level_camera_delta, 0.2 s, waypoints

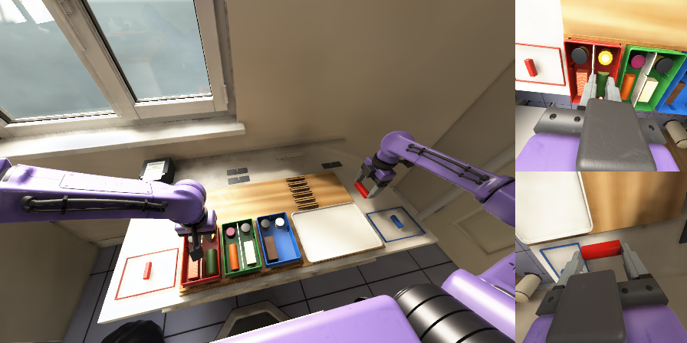R 424 537 417, -1 100 -2, -19 2 98, 71. L -163 519 212, -4 100 3, 99 4 12, 20. Base. Camera 636, 0 73 68, 100 0 0

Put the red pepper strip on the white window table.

R579512548502501499495 L487498467496490495500 B500500500
